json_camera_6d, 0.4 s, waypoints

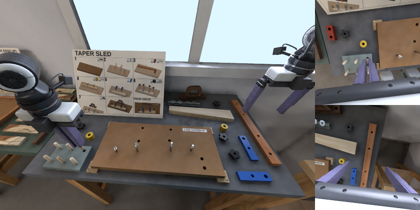R 417 17 469, 0 74 67, 100 2 -2, 128. L -271 128 404, 0 74 67, 100 2 -3, 8. Base. Camera 441, 0 -74 -67
{"right": {"position": [0.417, 0.017, 0.469], "rotation": [0.034, -0.674, 0.738, 0.999, 0.024, -0.025], "gripper": 0.128}, "left": {"position": [-0.271, 0.128, 0.404], "rotation": [0.035, -0.673, 0.738, 0.999, 0.023, -0.026], "gripper": 0.008}, "base": [0.000, 0.000, 0.000]}

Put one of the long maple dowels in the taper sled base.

{"right": {"position": [0.417, 0.017, 0.469], "rotation": [0.034, -0.674, 0.738, 0.999, 0.024, -0.025], "gripper": 0.128}, "left": {"position": [-0.239, 0.110, 0.381], "rotation": [0.034, -0.674, 0.738, 0.999, 0.022, -0.026], "gripper": 0.000}, "base": [0.000, 0.000, 0.000]}
